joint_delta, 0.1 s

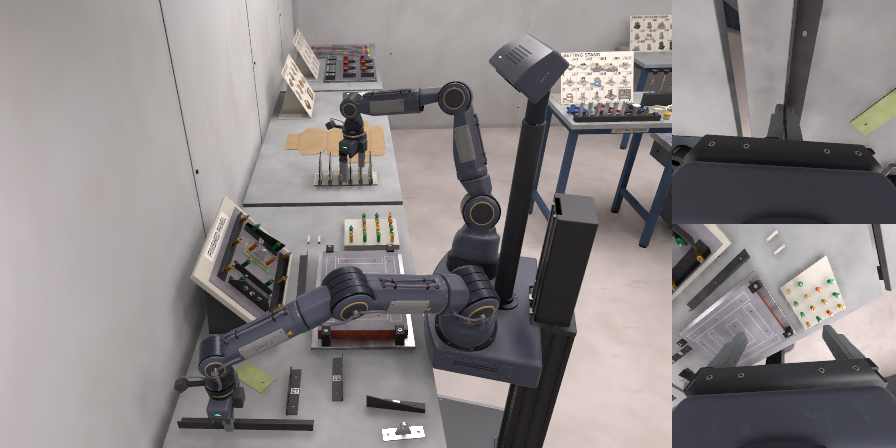R joints -7 19 -9 79 -17 82 13, 481 -296 1177, 0 0 -100, -22 -98 0, 110. L joints 31 59 -3 43 -16 68 -14, 565 538 915, 0 0 -100, 24 -97 -1, 2. Torso joints 591. Base. Camera 78 1213 1966, 25 -80 -54, -96 -28 -3

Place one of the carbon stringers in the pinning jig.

R500500500501500500500500 L488466500546496492496498 B500500500
